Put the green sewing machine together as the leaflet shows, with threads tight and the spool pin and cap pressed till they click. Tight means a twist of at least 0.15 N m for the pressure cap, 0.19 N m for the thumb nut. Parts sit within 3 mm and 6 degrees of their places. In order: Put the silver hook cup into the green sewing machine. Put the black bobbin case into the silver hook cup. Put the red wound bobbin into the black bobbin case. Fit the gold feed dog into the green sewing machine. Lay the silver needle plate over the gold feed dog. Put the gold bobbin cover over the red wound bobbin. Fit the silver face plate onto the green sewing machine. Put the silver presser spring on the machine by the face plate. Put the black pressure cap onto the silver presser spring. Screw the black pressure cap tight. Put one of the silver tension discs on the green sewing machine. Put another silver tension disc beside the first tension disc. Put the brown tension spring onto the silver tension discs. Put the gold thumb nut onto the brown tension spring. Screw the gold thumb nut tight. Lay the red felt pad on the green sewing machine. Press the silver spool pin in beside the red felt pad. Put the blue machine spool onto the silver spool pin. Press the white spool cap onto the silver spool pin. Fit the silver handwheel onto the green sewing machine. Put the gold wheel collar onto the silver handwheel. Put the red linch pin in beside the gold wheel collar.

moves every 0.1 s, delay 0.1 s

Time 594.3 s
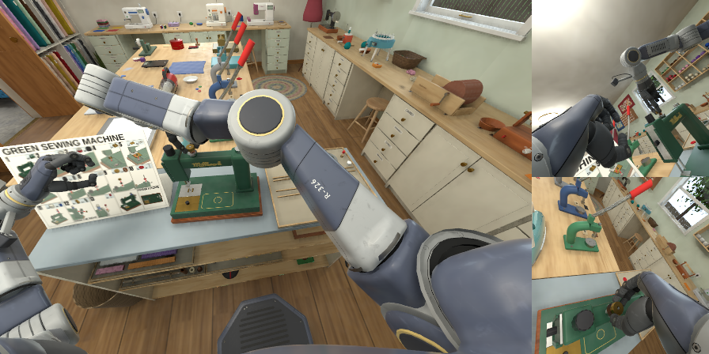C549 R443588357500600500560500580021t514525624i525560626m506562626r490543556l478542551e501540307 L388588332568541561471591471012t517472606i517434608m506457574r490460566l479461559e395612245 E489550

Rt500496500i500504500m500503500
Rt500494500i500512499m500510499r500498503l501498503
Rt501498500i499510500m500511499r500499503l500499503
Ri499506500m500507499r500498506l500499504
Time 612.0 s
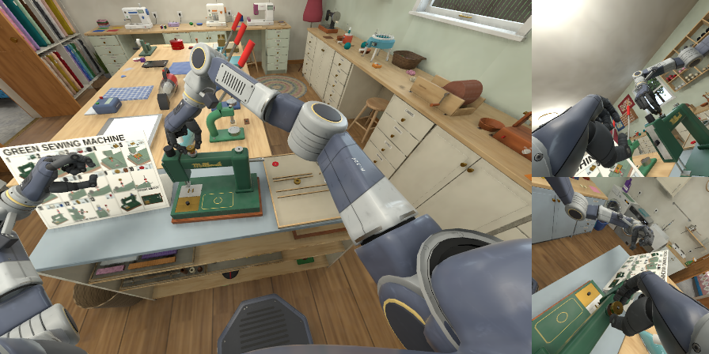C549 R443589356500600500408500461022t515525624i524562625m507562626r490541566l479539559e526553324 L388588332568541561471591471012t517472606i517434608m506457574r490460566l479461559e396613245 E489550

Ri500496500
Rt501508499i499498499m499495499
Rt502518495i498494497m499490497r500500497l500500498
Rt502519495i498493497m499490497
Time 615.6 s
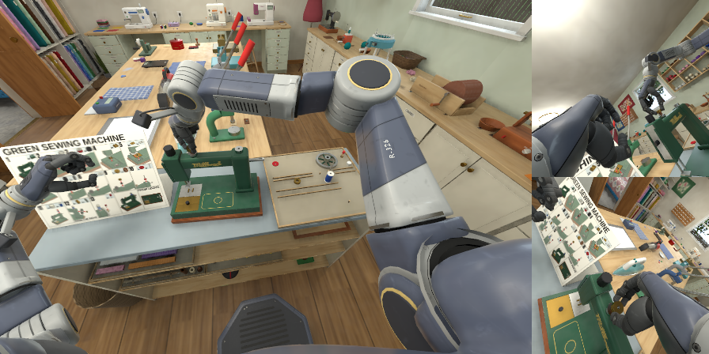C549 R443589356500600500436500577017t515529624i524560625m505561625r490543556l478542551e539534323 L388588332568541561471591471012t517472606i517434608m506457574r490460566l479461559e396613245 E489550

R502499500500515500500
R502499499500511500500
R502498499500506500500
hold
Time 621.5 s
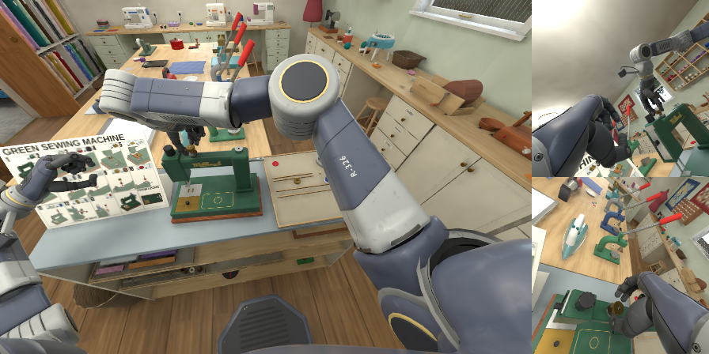C549 R443589356500600500519499598034t515522624i524571625m506571625r490541566l479539559e515532314 L388588332568541561471591471012t517472606i517434608m506457574r490460566l479461559e396613245 E489550

R501499498499481500500e518497508
R502499499499482501500e518498507
R502499499500482501500
R502500498500482500500
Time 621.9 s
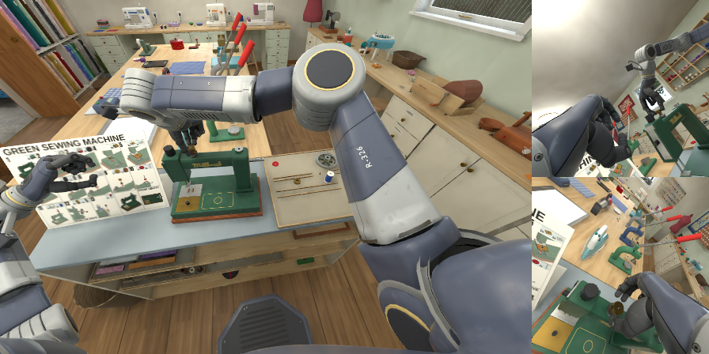C549 R443589356500600500487500599034t515522624i524571625m506571625r490540566l479539560e525530318 L388588332568541561471591471012t517472606i517434608m506457574r490460566l479461559e396612245 E489550

R502499498500482500500
R502500499500481500500
R501499499500481501500
R502499499500482501500e515504506
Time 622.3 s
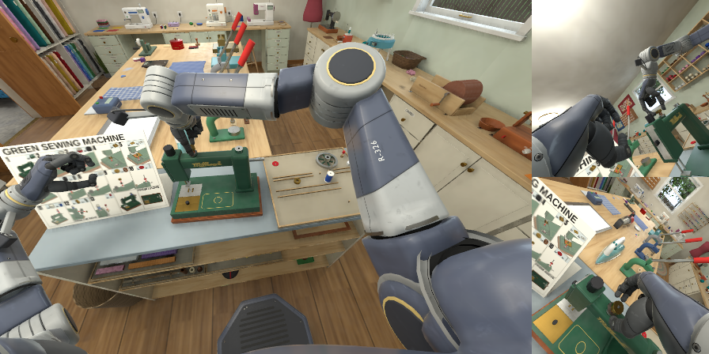C549 R443589356500600500459500591034t515522624i524571625m506571625r490540566l479539560e533531321 L388588332568541561471591471012t517472606i517434608m506457574r490460566l479461559e395612245 E489550

R502499499500482500500e513504505
R501499499500482500500e512507506
R501500499500482500500e511510506
R502500499500481501500e511511506
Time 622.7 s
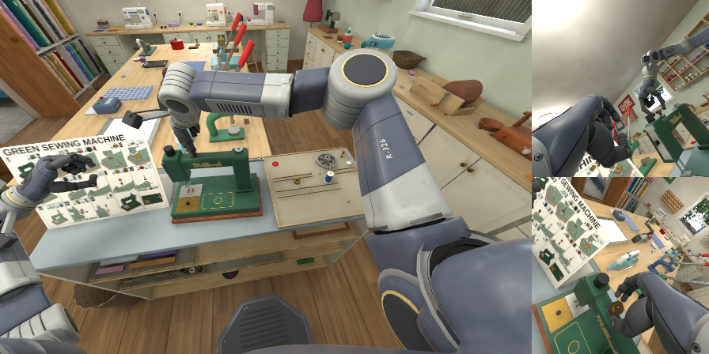C549 R443589356501600500439500579034t515522624i524571625m506571625r490540566l479539560e537533323 L388588332568541561471591471012t517472606i517434608m506457574r490460566l479461559e396613245 E489550

R502500499499481501500
R501499499500482500500
R501499499500482500500
R501499499500481500500
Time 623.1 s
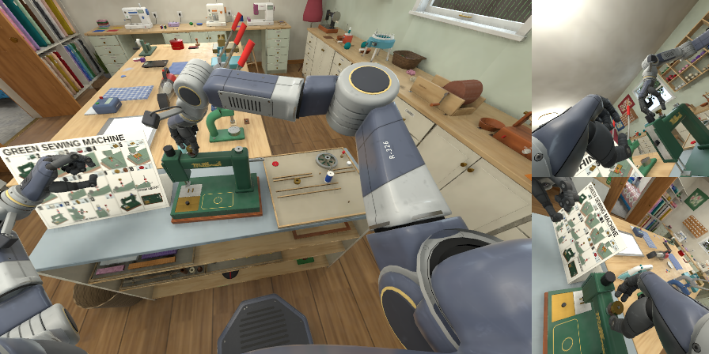C549 R443589356500600500419500559034t515522624i524571625m506571625r490540566l479539560e541538325 L388588332568541561471591471012t517472606i517434608m506457574r490460566l479461559e395613245 E489550

R502500499500481500500
R502500499500482500500
R502499499500482500500e497512502
R501499498500481501500e495511501
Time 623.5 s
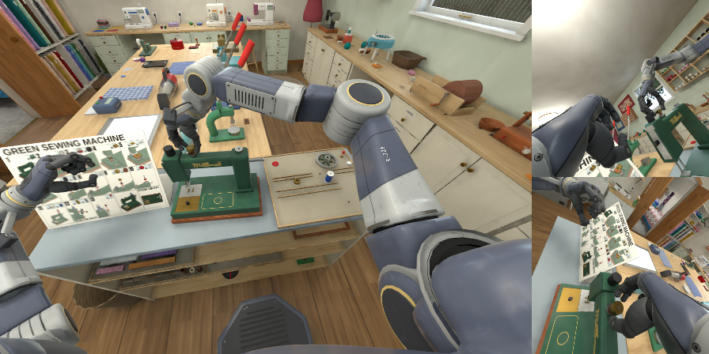C549 R443589356501600500406501534034t515522624i524571625m506571625r490540566l479539560e543545327 L388588332568541561471591471012t517472606i517434608m506457574r490460566l479461559e395613245 E489550

R501499498500482501500
R501499499500486500500
R501499499500490500500
R501499499500494500500
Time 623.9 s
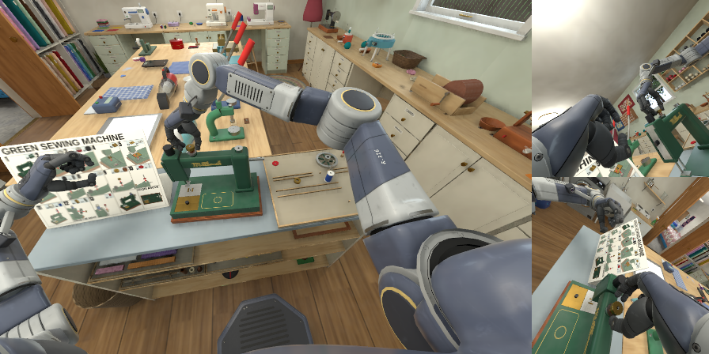C549 R443588356500600500401500510034t515522624i524571625m506571625r490540566l479539560e541548327 L388587332568541561471591471012t517472606i517434608m506457574r490460566l479461559e395612245 E489550

R502499499
hold
hold
Rt500504500i500496500m500496500
Ri500495500m500495500
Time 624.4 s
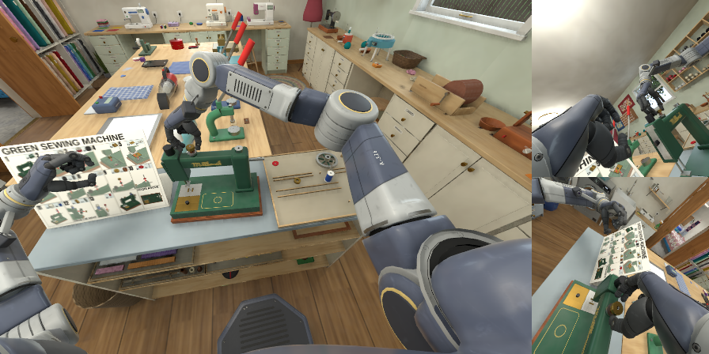C549 R443588356500600500400500507034t515522624i524571625m506571625r490540566l479539560e540549327 L388587332568541561471591471012t517472606i517434608m506457574r490460566l479461559e395612245 E489550

Rt500504500
Rt500504500i500495500m500495500
Rt500499500i500495500m500495500
Ri500495500m500495500
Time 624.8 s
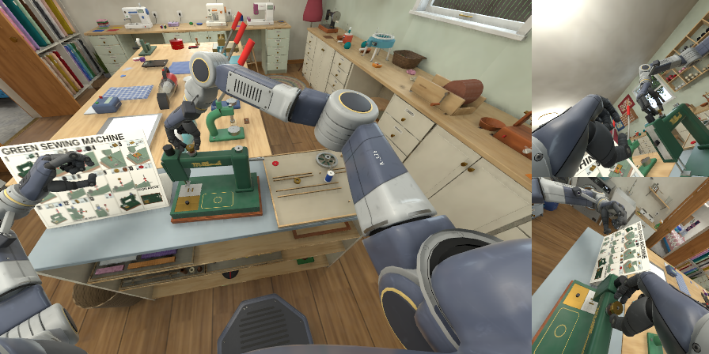C549 R443588356500600500400500507025t515525624i524566625m506566625r490540566l479539560e540549327 L388587332568541561471591471012t517472606i517434608m506457574r490460566l479461559e395612245 E489550

Ri500495500m500495500
Ri500495500m500498500
Ri499495500m500501500
Rt501507499i499496499m500496499
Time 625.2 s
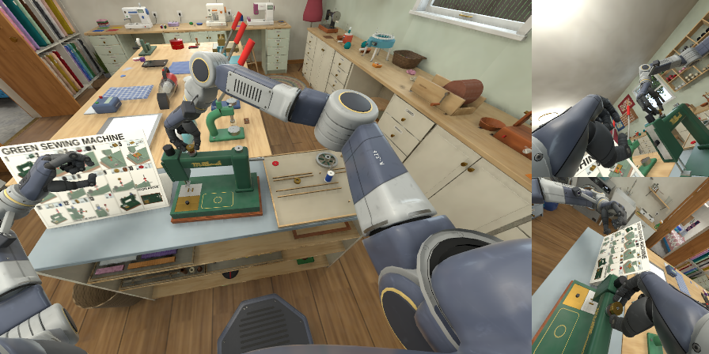C549 R443588356500600500400500507022t515524624i524560626m506561626r490540566l479539560e540549327 L388588332568541561471591471012t517472606i517434608m506457574r490460566l479461559e395612245 E489550

Rt502522494i498490496m499489495r500500498l500500498
Rt502525493i498489495m499488495r500500497l501500497
Rt503526491i497487494m499487493
Rt503527490i497486494m500486493r500500497l501501497
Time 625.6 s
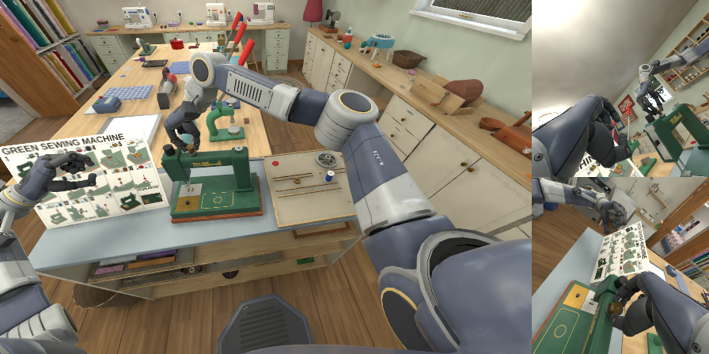C549 R443588356500600500400500507017t514527624i524559625m506560625r490540564l479539558e540549327 L388587332568541561471591471012t517472606i517434608m506457574r490460566l479461559e395612245 E489550

Rr500500497
Rt504531488i497484493m500484492l500500498
Rt504529489i497485494m499485493r500501497l500500498
R501499499500501500500t503527491i497486495m499486494l500500498
R501499498500504500500t503527490r500501497l500501498
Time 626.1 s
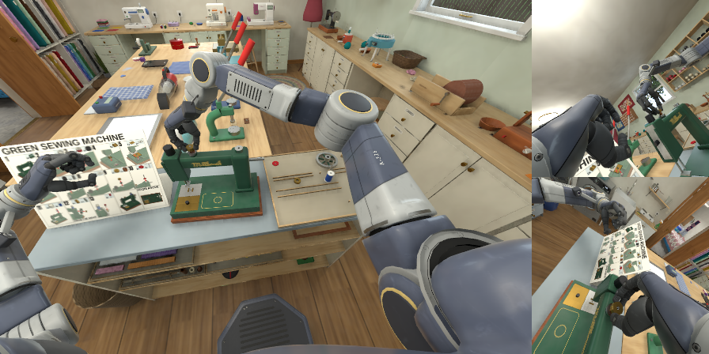C549 R443588356500600500400500507017t515527624i524559625m507560625r490540560l479540555e540549327 L388588332568541561471591471012t517472606i517434608m506457574r490460566l479461559e395612245 E489550

R501499498500508500500r500501497l500501498
R501499499500513500500
R501499499501516500500
R501499499501514500500t507531488i497485493m498483491r500501499l500501499e503489499
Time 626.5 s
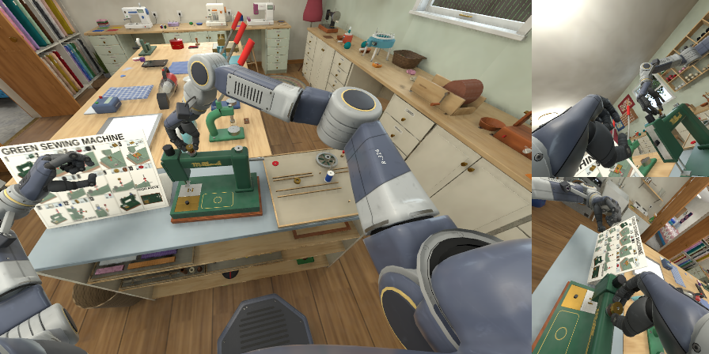C549 R443588356500600499402500519017t513527624i524558625m507560625r490542557l478541552e541547327 L388587332568541561471591471012t517472606i517434608m506457574r490460566l479461559e395612245 E489550

R502499500500510500500t509535486i496484493m498481490e501491499
R502499500500506500500t510538483i496482492m498479489
R502499500
Rt510539482m497480489
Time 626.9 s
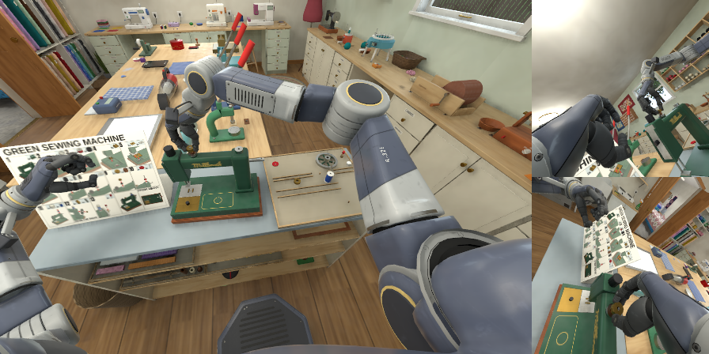C549 R443589356500600500406500534016t512527624i524557625m507560625r490543556l478542551e542544327 L388588332568541561471591471012t517472606i517434608m506457574r490460566l479461559e396613245 E489550

Ri496483492
Ri495481491m502484491
hold
Rt508537483i494479490m504486492
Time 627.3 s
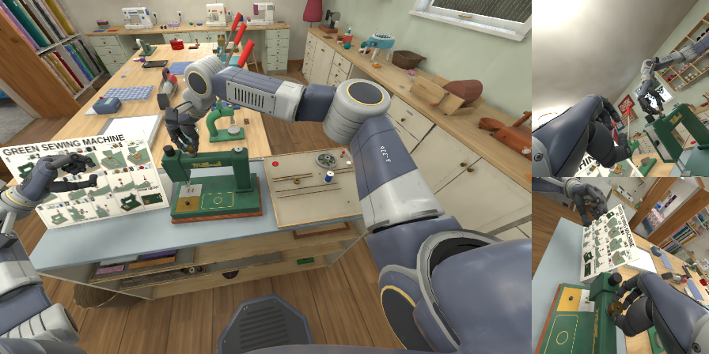C549 R443589356500600500406500534014t513529623i525559625m501556624r490543556l478542551e542544327 L388588332568541561471591471012t517472606i517434608m506457574r490460566l479461559e395613245 E489550

R500499498500504500500
R500499497500508500500
R500499495500513501500
R500498495500516501500
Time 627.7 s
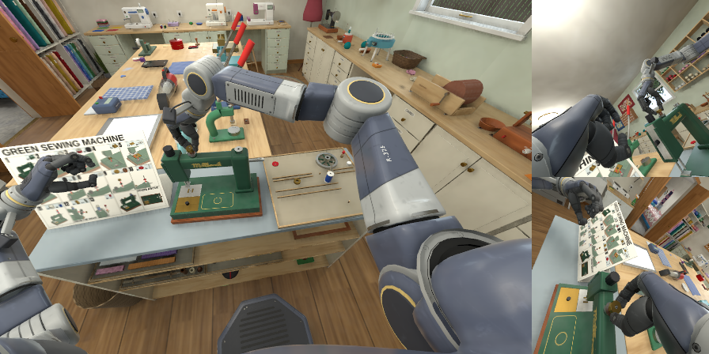C550 R443589357500600500409500542016t515528624i517561625m506556624r490543556l478542551e543542326 L388588332568541561471591471012t517472606i517434608m506457574r490460566l479461559e395612244 E489550

R500498495500514500500e496487496
R500499495500510500500
R500499495500506500500
hold
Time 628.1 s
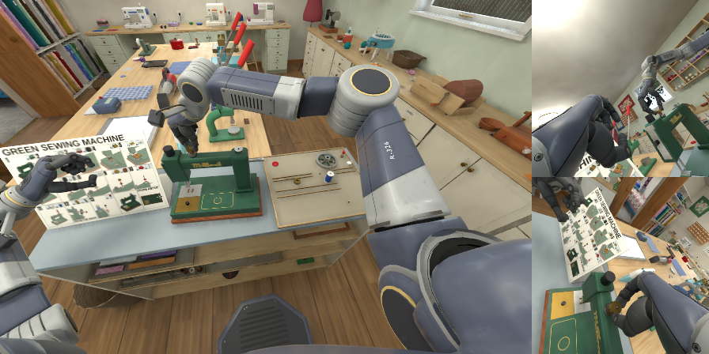C550 R443589357500600501418499558015t512528623i517561625m507557624r490543556l478542551e542538325 L388588332568541561471591471012t517472606i517434608m506457574r490460566l479461559e395613245 E489550

hold
R500499495499504500500t509537483i502476489
R500499495499508500500
R499499494500513500500
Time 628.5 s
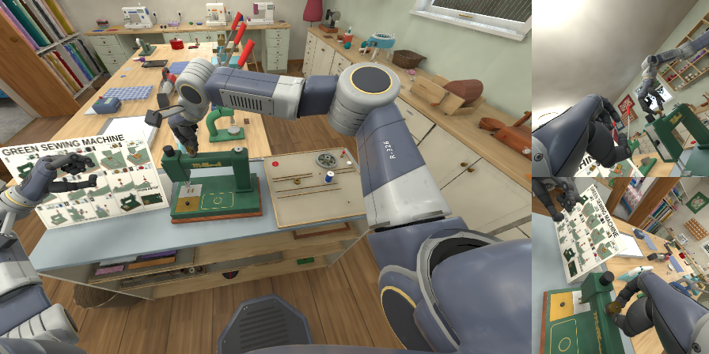C550 R443589357500600500422500562013t511530623i522560625m507555623r490543556l478542551e541537324 L388588332568541561471591471012t517472606i517434608m506457574r490460566l479461559e395613244 E489550

R498498493500516500500i496478490m498488493
R498498493500514500500
R498497493500510500500t514533484e491493496
Ri497477489m498488493e493495497
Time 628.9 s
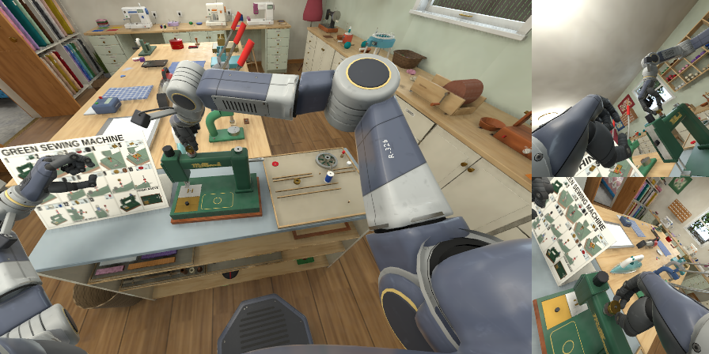C550 R444589357500600501436500577009t507532622i522560625m507554623r490543556l478542551e538533323 L388588332568541561471591471012t517472606i517434608m506457574r490460566l479461559e395612244 E489550

R498497493499501501500t517533485
hold
Rt517534484i491473489m499490497
R495498490t511528486i491477491m499489496
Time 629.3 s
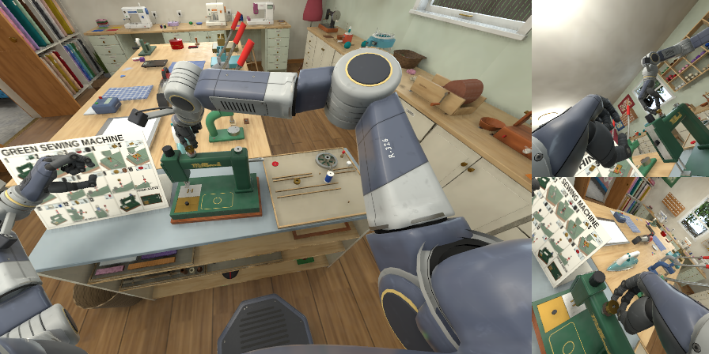C550 R444589358500600501439500579000t508541620i528558625m506548620r490543556l478542551e538533322 L388588332568541561471591471012t517472606i517434608m506457574r490460566l479461559e395612244 E489550

hold
Rt510524488i494479491m499486492
Rt510514495i498485494m500494496r500499502l500499501
Rt508493504i501503499m501510501r500499503l500499503
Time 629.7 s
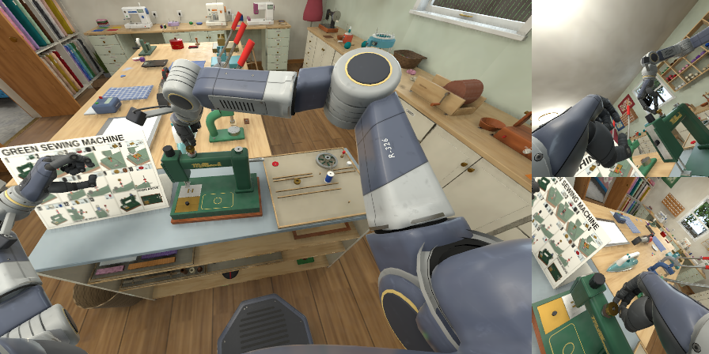C550 R444588358500600501439499579000t507546619i520557626m505550623r490543556l478542551e538532322 L388588332568541561471591471012t517472606i517434608m506457574r490460566l479461559e395613244 E489550

Rt505476506i502516500m501519502r500498508l501498507
Rt505472506i501517500r500499505l501499505
Rt507468506i501514500m500514501
Rt510469504i501504499r500500502l500500502
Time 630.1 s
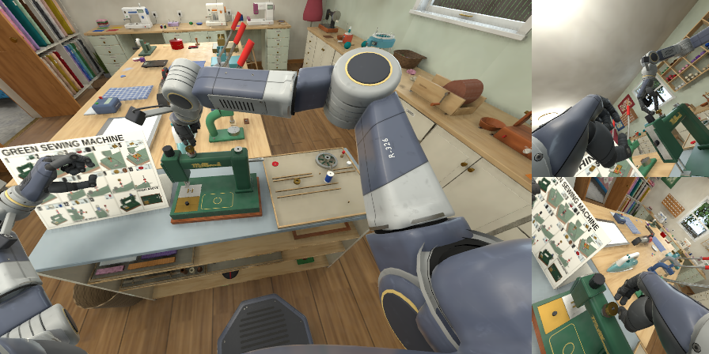C550 R443587357499600501439499579019t506536621i523572626m506568625r490541563l479540557e538532322 L388588332568541561471591471012t517472606i517434608m506457574r490460566l479461559e395613244 E489550

Rt513477501
Rt504498500r500500502
Rt499507500r500500502l500500501
Rt496510500
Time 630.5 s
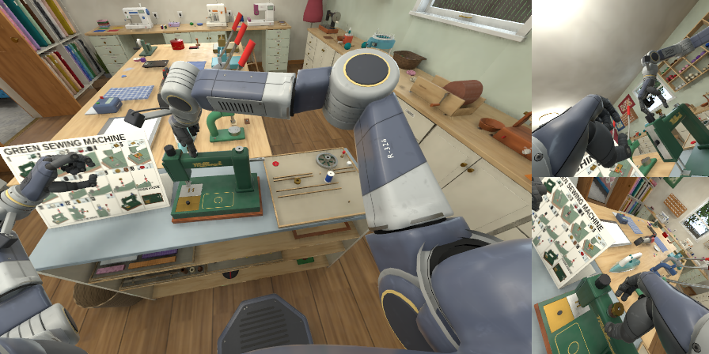C549 R443589356500600500438500579048t519510624i523573625m506573625r490540564l478540559e538533323 L388588332568541561471591471012t517472606i517434608m506457574r490460566l479461559e396612245 E489550

hold
Rt499503500
hold
hold
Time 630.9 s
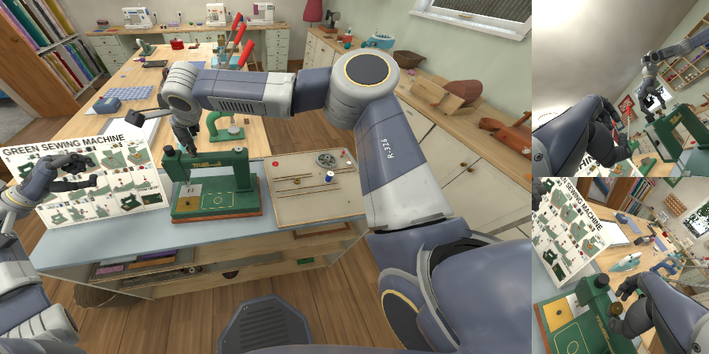C549 R443589356500600500438500579039t515519624i523573625m506573625r490540566l478540559e538533323 L388588332568541561471591471012t517472606i517434608m506457574r490460566l479461559e395613245 E489550

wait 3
R501499498
R501499497
hold
hold
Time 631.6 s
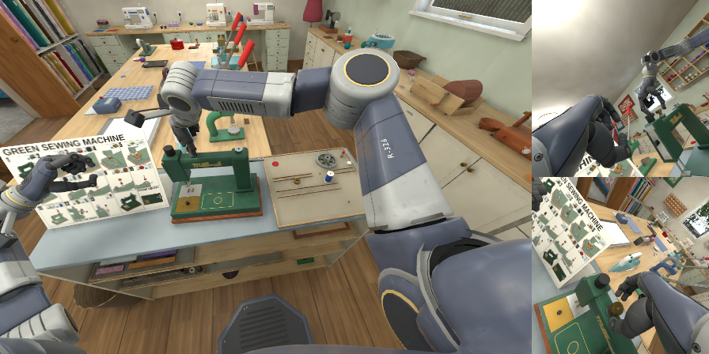C549 R443589356500600500438500579038t515520624i523573625m506573625r490540566l478540559e538533323 L388588332568541561471591471012t517472606i517434608m506457574r490460566l479461559e396613245 E489550

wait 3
R502500499
hold
R502500499
hold
hold
Rt500504500i500497500m500496500
Rm500495500
Rt500504500i500496500m500495500
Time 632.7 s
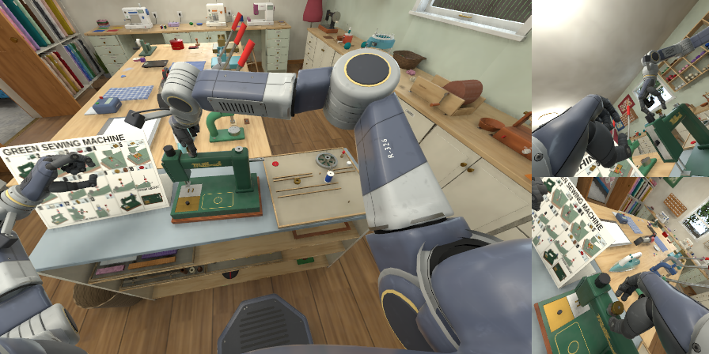C549 R443589356500600500438500579035t515522624i523572625m506571625r490540566l478540559e538533323 L388588332568541561471591471012t517472606i517434608m506457574r490460566l479461559e396613245 E489550

Rt500504500i500497500m500495500
Rt500504500i500497500m500495500
Rt500504500i500497500m500495500
Rt500504500i500497501m500495500
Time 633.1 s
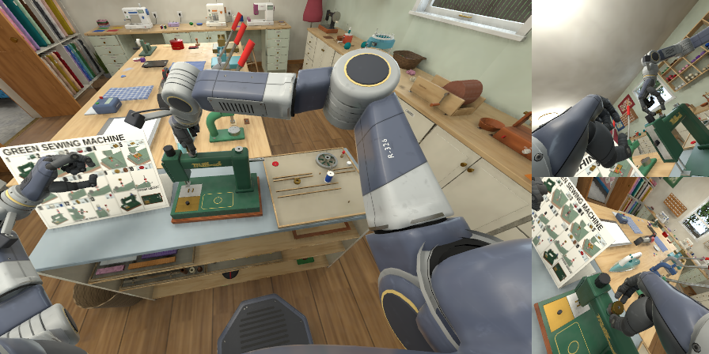C549 R443589356500600500438500579026t515526624i523569625m506566625r490540566l478540559e538533323 L388588332568541561471591471012t517472606i517434608m506457574r490460566l479461559e396613245 E489550

Rt500504500i500497501m500499500
Rt500499500i500496500
Ri500494500
Ri500494500
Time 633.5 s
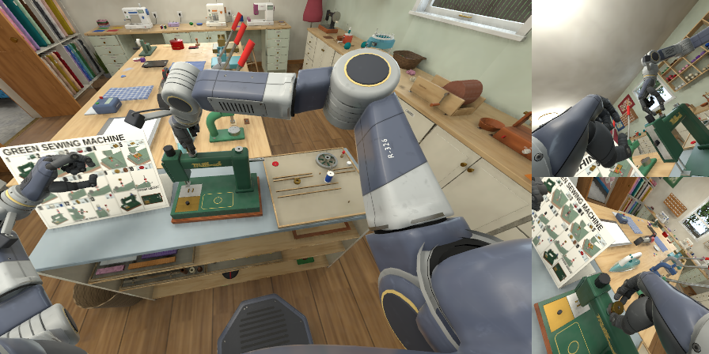C549 R443589356500600500438500579022t515527625i523564626m506564626r490540566l478540559e538533323 L388588332568541561471591471012t517472606i517434608m506457574r490460566l479461559e395613245 E489550

Ri500495500
Rt501515496i499494497m500493497r500500499l501500499
Rt502525492i498490495m500488495r500500497l501500497
Rt502522493m500489496
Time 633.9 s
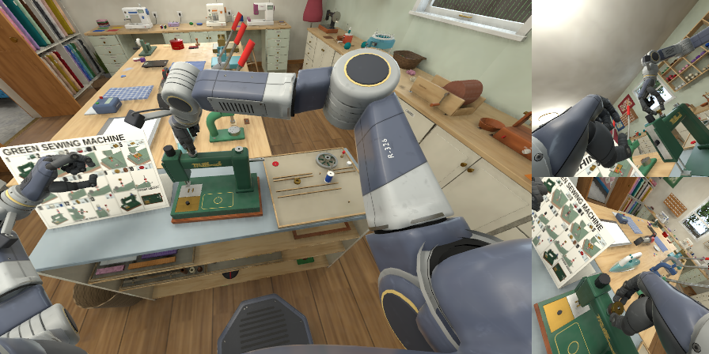C549 R443589356500600500438500579018t515529624i523560625m506563625r490540565l479540558e538533323 L388588332568541561471591471012t517472606i517434608m506457574r490460566l479461559e396613245 E489550

Rt502524492i498489496m499488495r500500497
Rt502527490i498487495m499485493r500500497l500500498
Rl500500498
Rt502528489i498487495r500500497l500500498
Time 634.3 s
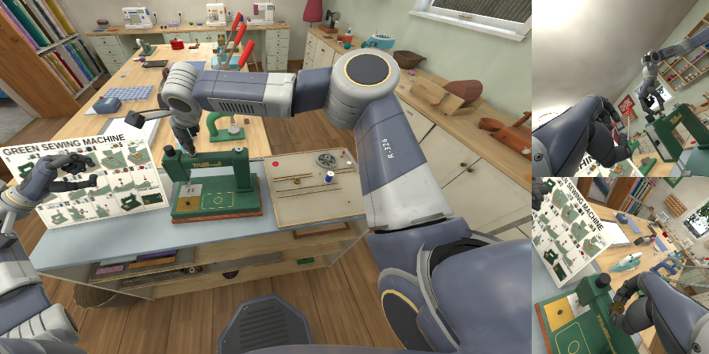C549 R443589356500600500438500579017t516530624i523560625m506563625r490540561l479540555e538533323 L388588332568541561471591471012t517472606i517434608m506457574r490460566l479461559e396613245 E489550

R502499500r500500497l500501498
hold
R502498500t502530488i498486495m499484493r500501497l500501498
Rt503533486i497484494m499482492l500501498
Rt503537483i497483493m498480490
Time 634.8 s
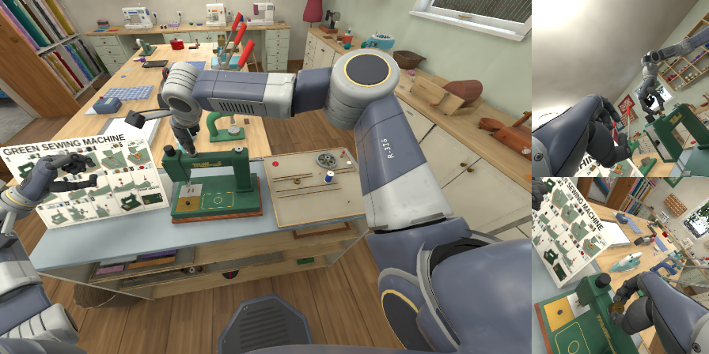C549 R443589356500600500438500579016t516530624i524559625m507563625r490541558l479541552e538533323 L388588332568541561471591471012t517472606i517434608m506457574r490460566l479461559e396613245 E489550

Rt504539481i497482492r500501499l500501499
R503499500500502500500
R503498502501505500500i496485493m503480489r499502499
R502498502501508500500
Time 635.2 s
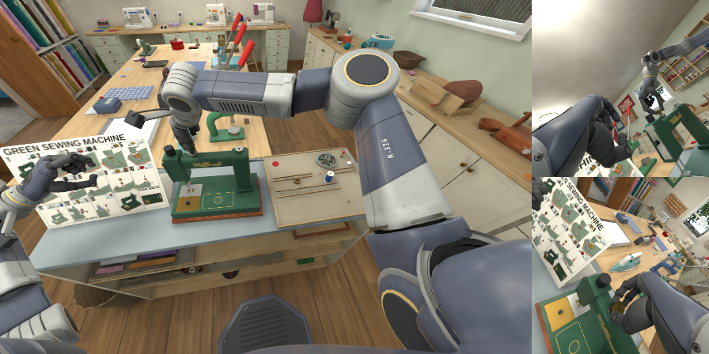C549 R443589356500600500440500580013t516531624i526557624m501560624r490542556l478542551e538533323 L388588332568541561471591471012t517472606i517434608m506457574r490460566l479461559e396613245 E489550

R502498501500509500500
R502499500500506500500
hold
hold
